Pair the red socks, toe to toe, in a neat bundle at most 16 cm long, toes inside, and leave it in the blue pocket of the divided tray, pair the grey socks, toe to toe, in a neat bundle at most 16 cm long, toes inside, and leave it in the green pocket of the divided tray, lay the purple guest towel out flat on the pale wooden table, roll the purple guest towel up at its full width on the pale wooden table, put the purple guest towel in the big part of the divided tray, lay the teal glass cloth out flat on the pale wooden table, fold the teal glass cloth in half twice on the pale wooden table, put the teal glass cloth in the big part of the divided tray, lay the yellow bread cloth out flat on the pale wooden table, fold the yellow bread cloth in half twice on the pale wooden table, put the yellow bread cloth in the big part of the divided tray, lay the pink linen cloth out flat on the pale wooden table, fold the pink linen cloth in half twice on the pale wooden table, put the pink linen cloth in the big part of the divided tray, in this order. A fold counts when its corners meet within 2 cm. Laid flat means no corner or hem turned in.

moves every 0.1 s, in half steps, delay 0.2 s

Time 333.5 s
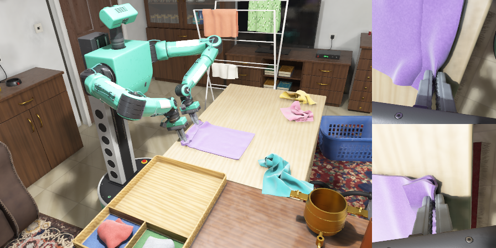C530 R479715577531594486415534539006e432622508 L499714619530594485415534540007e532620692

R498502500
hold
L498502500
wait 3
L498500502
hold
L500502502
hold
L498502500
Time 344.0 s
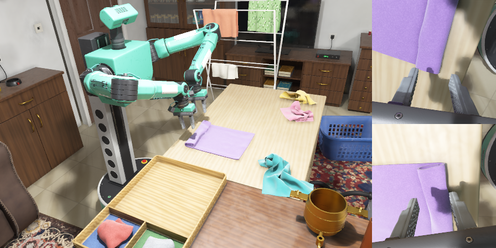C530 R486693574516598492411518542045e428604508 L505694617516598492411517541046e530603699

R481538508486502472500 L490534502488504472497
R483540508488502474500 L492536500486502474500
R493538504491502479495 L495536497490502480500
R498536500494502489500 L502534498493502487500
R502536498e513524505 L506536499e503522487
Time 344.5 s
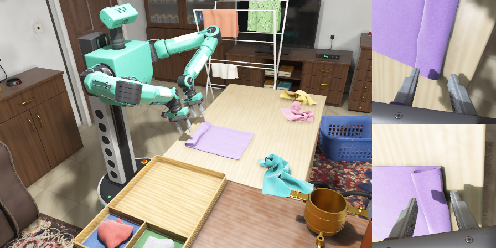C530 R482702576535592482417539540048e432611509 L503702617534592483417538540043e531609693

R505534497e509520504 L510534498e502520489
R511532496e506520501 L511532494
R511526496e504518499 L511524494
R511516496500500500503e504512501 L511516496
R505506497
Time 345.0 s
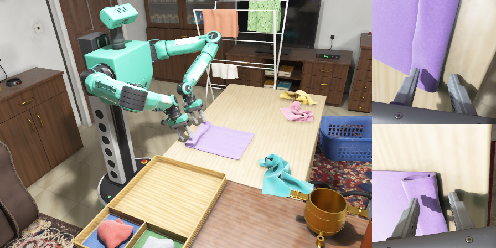C530 R484712575538591480419542540043e434616510 L506712616538591481419542540043e532615690

R500502500500500500497 L500502500
hold
hold
hold
hold
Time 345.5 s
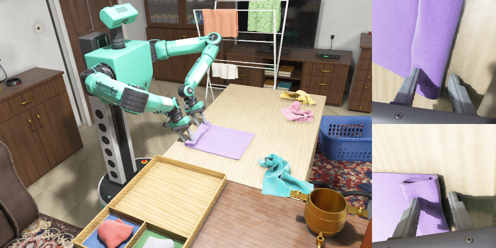C530 R485713574538591480419542540042e435617510 L507713615538591481419542540043e532615690

hold
L498500500
R500500500 L500500500
R500502500 L500502500
R500502500500500500494 L500502500500500500493
R502504500 L502502500
R503504497500500498494 L504502499500500500493
R503502497 L504502499
R503502497500500500494 L502502500500500500490
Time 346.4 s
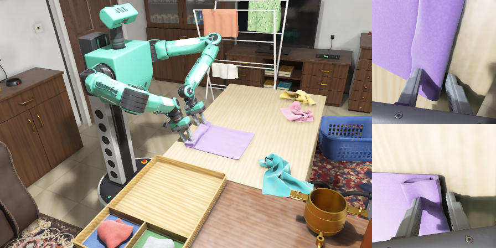C530 R486714574538591480419542540030e435618510 L507714615537591481419542540030e532616690

L502504498500500500490
R502502500500500500490 L503504497500500500497
R504502499500500498490 L503504497
R502500500500500500496 L504504499500500500492
R502500500 L504504499
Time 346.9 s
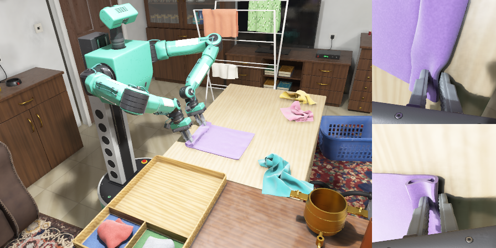C530 R487715573538590480419543540014e435618510 L509715614537591481419542540017e532617690

R504502499500500500494 L502500500500500500497
R502502500500500500494 L502500500
R500500498 L500500500500500500503
L500500500
L500500500500500500495
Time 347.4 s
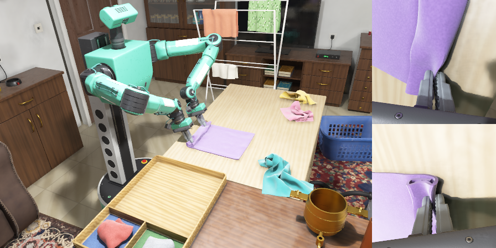C530 R488715573538591480419543540007e435618511 L509716614537591481419542540005e532617690

hold
hold
hold
hold
L500502500
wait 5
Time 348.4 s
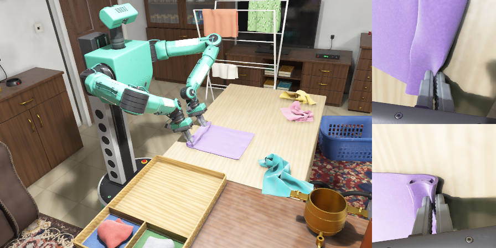C530 R488715573538590480419543540006e435618510 L509716614537591481419542541004e532617690

L498500500
hold
L500502500
hold
L500500500
hold
hold
hold
L498502500
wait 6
L498500500
hold
L500502500
hold
hold
L498500500
hold
L500502500
hold
hold
L498500500
hold
L500502500
hold
hold
L498500500
hold
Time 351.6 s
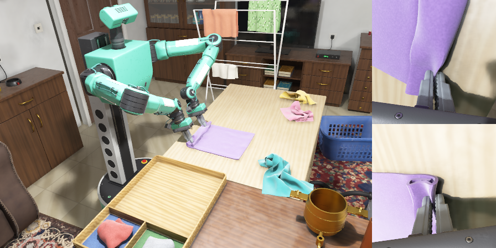C530 R488715573538590480419543540006e435618510 L510716614537591481419542541004e532617690

L500502500
hold
hold
L498500500
hold
L500502500
hold
hold
L498500500
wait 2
R496496501503500505500 L497492503503500505500
R495488503506500511500 L495484503506500511500
R491480506510500518500 L493474504510500518500
R491474506514500526500 L494468501511500524500
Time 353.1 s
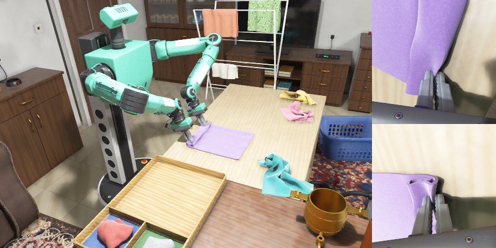C530 R487714573535592482417539541006e434617510 L509714614534592483417538542004e532616691

R495470503515500530490 L498466498514500528500
R502470500515500532500 L502470498515498530500
R509474496515500532500 L507474494515500532500
R517478494517500531500 L513480493515500532500
R519486492517500531500 L516488490515500532500
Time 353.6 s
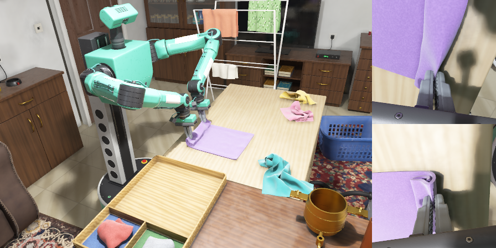C530 R488707573510599494411512544005e432612510 L509707614511599495411512544004e531610694

R516492490515500532500 L517494492515500532500
R516496490515500530500 L517496492515500532500e502522481
R516496490515500530500 L516494490515500532500
R516496488515500532500 L518494490517500531500
R518496488515500532500 L519496492517500531500
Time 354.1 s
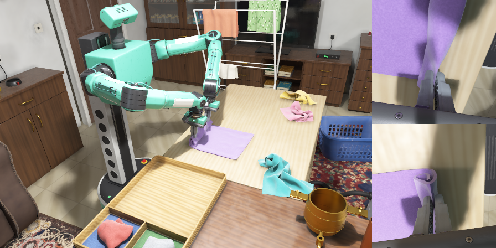C530 R493705571483598508412481544004e436616511 L514705611483598508412481544004e532614691

R520498490515500532500 L521498491515500532500
R522502489515500530500 L521502493515500532500
R520508490515500530500 L521510491515500530500
R520514488515500532500 L521516491516500529500
R519520492515500532500 L518520490516500529500e487548439
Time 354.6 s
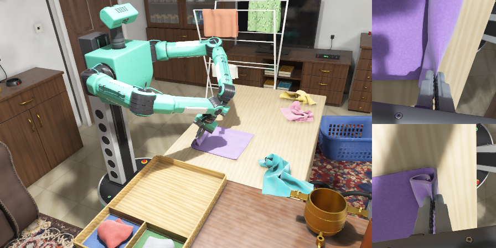C530 R499705567457588521421452539004e443625518 L520706609457588521422452539004e531624683

R517522494514500528500 L519520492514500528500e485548440
R511520496511500522500 L513518495511500522500e485544450
R505516497508500517500 L508514498508500517500e488538462
Re520516526 L502506500504500509500
hold
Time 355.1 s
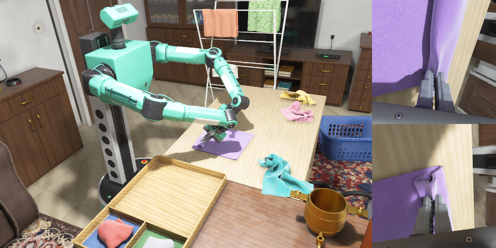C530 R503710565439573531435432532004e452637528 L525711607439573530435432533004e529634671

R498498500
hold
hold
hold
hold
R496496501500498500514 L498496500500500500515
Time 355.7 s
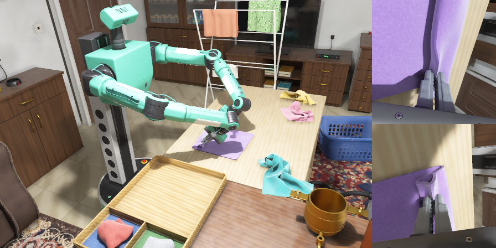C530 R503711565438572531435431532004e452637529 L525711607438572531435431532004e528635670

R498494498500498500518 L500494498502500500518
R502490498 L503490497
R507488496500500502500 L509490494
R519488492 L518488490
R528490486500500500503 L524490487500500500503
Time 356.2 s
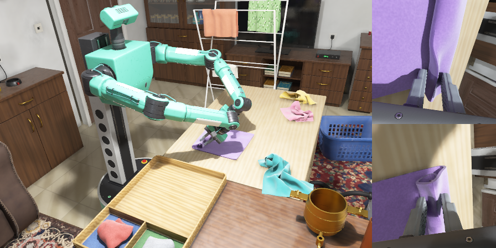C530 R504709565438572531435431531022e453636530 L526710606438572531435431532022e528634669

R528488486 L526488488
R520484488498500498505 L521486491498500498506
R513478493493500487500 L513478495493500487500
R505470497487500476506 L504468499489500476505
R500460500485500468500 L500458500485500468500e515438544
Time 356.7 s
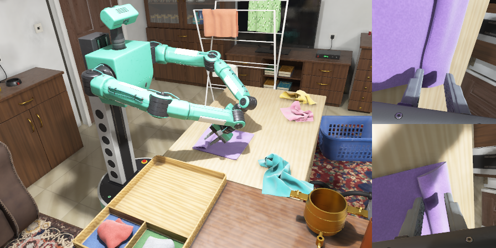C530 R511706562440574529434433533030e456635534 L532707603440574530433433533031e527634666

R498456502485500466503 L498456500485500466503e512436545
R498462500485500468500 L498462500485500468500e507442541
R496472499485500468500 L494470501484500471500e506454540
R490478502485500468500 L492478502484500471500e504458540
R485480505485500468503 L487482507485500468503
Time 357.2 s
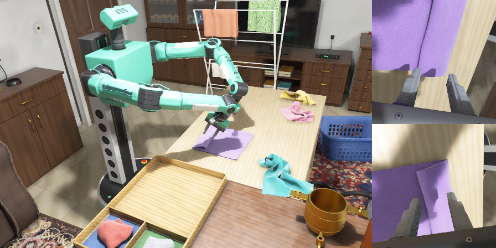C530 R510698562463591517418459540039e447620522 L532698603464591518418459541039e530618679

R477486509485500470500 L480486510485500468500
R473486510485500470500 L474484512485500468500
R470486513485500468500 L466486515485500470500
R465486516485500468503 L461488519485500470503e495460534
R458490521485500468500 L458492521483500469500e491460526
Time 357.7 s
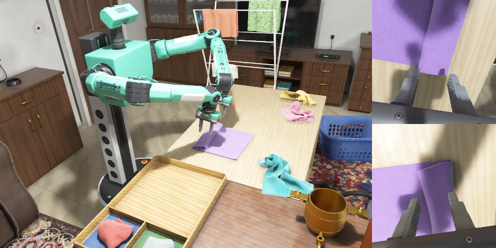C530 R505694564490599504411489544042e437609514 L527694605491599505411490544042e530607690

R454492524485500470500e474460491 L457492517484500471500e492462520
R459494519489500476500 L460492515487500476500
R470492515492500483500 L471492510492500483500
R483498508496500491500 L483498508496500491500
L495498503499500496504
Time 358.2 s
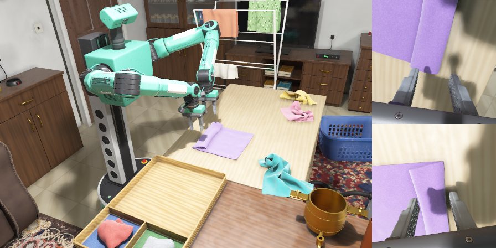C530 R495692569514599493411516543045e430600511 L517692609514599493411516544045e529598695

L498498502500500500500
R498498500 L498498500500500500497
hold
hold
hold
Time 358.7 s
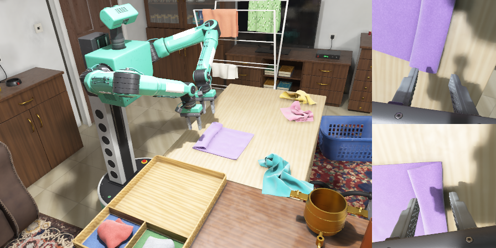C530 R495692569515599492411517543045e430599511 L517692610516598492412518544046e528598695

R498508500497502495500 L498510502497500495500
R496520501493504487505 L498522502493502487500
R493532504487504478500 L498536502490504480504
R495538503486504472497 L498542498486506474500
R498542502486504474500e521522510 L498542498486506474500
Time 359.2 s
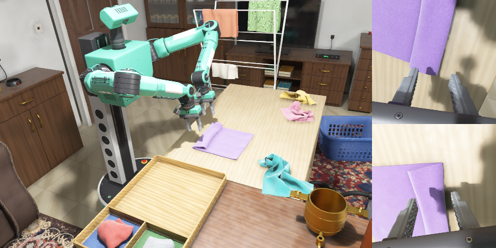C530 R494696569523596487414527544050e431600511 L517696610523596488414526544049e529599694

R502540500490504480500e522526510 L500540498490504480497e506526480
R502538500495502487500e517528504 L504536499494502489500e504524481
R502536498 L503536497
R505536495 L507536496500500498500
R511532494 L511532496e506542499
